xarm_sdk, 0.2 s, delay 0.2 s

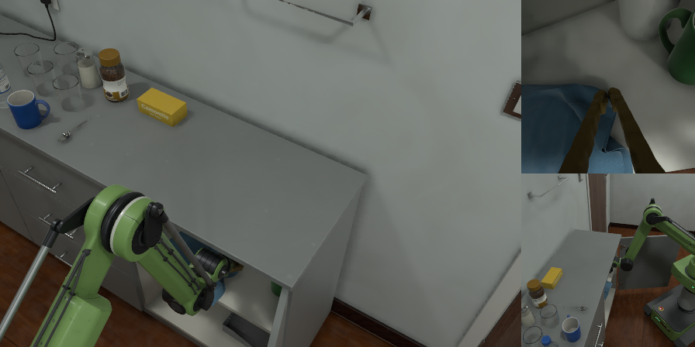R 644 -550 479, 46 -40 -80, -73 -68 -8, 2. Camera -288 -367 1893, 67 -18 -72, -22 -97 3
arm.set_servo_cartesian([643.9, -550.2, 478.8, -173.9, -36.9, -51.0])
arm.set_gripper_position(17)

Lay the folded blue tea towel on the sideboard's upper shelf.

arm.set_servo_cartesian([656.4, -586.6, 475.0, -179.0, -41.5, -42.0])
arm.set_gripper_position(0)
